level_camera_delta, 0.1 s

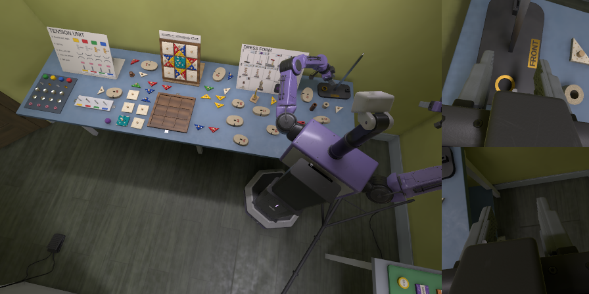R 1088 1013 627, 10 78 62, 99 0 -15, 50. L 733 1205 940, 71 70 -7, -10 0 -100, 50. Base. Camera 1331, -1 93 36, 100 1 0

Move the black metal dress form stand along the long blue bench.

R452493562515499498500 L505519500500500501500 B500500500
